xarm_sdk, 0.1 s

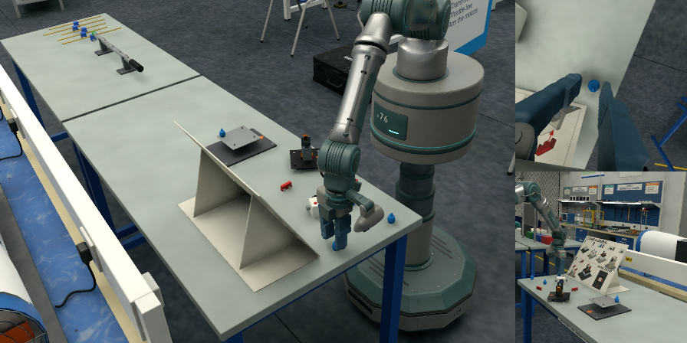R 635 313 30, 0 0 -100, 0 100 0, 32. Base. Camera 1262 1044 915, -41 -72 -56, -83 55 -9
arm.set_servo_cartesian([635.4, 313.2, 30.2, 179.8, -0.2, 179.9])
arm.set_gripper_position(305)
base.move(0.0, 0.0, 0.0)

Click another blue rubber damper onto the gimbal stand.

arm.set_servo_cartesian([635.5, 313.2, 20.5, 179.7, -0.1, 179.9])
base.move(0.0, -0.1, 0.0)
